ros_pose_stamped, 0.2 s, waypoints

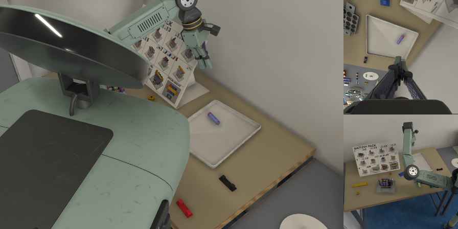R 746 -79 273, 8 -33 -94, 99 -11 12, 0. Base. Camera -229 -298 925, 70 25 -67, 33 -94 0
pose: {position: {x: 0.7460, y: -0.0795, z: 0.2732}, orientation: {x: 0.742, y: 0.648, z: -0.079, w: 0.151}}
gripper: {position: 0.0000}
base: {forward: 0.0000, left: 0.0000, turn_left: 0.000}

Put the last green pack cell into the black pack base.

pose: {position: {x: 0.7214, y: -0.1365, z: 0.2588}, orientation: {x: 0.773, y: 0.630, z: -0.032, w: 0.068}}
